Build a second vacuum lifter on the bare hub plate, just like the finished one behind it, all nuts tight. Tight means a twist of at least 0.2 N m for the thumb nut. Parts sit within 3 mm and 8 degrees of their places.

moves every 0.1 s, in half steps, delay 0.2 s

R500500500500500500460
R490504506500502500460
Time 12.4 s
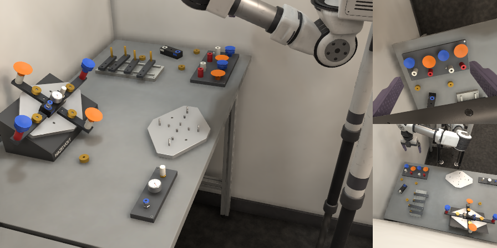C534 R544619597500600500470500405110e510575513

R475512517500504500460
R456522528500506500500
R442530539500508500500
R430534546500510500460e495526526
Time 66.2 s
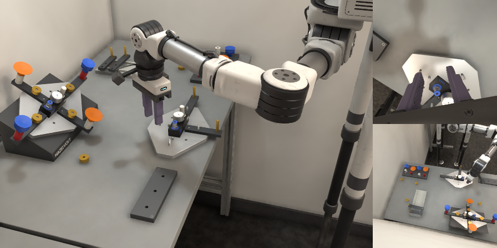C534 R474655487501600500429501570038e543602431

R398504465500422500500
R401512466498420501500
R404520466499422503500e443504552
R412534468499426503500
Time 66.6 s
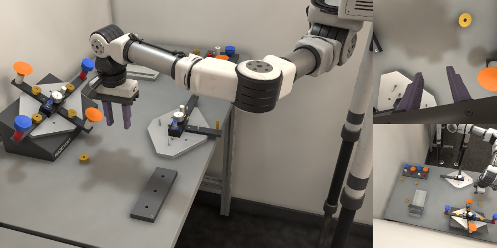C534 R455655480501600501404501526038e535602437

R426544474498432501500
R453550483498446501500
R476546491497460502500
R491530496498478501500
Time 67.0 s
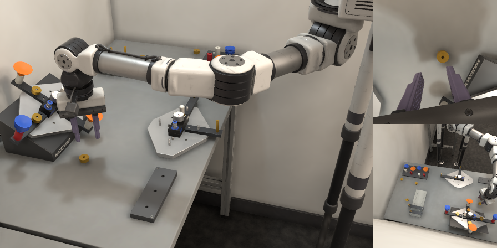C534 R436661474501600501404501471038e523605449

hold
R500502500
hold
R502502499
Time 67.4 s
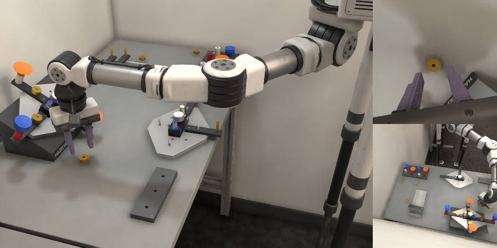C534 R433667473501600500411501454038e521608452

R504518495498502501500
R507534491e508512490
R505538492e506514494
R501530497e500512500
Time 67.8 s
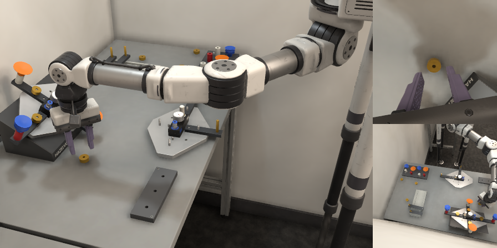C534 R433670473500600499411500454038e522610450

R500518500e497510502
Re502502499
hold
R500500500500500500462
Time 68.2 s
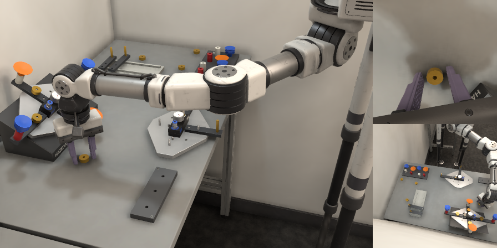C534 R434675472500600499411500454038e522612450

hold
hold
hold
hold
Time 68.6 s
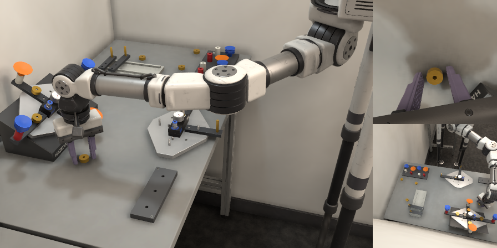C534 R434675472500600499411500454037e522612450

hold
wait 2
R504480502500496500500
R512458505500488500500
R534446510500460500500
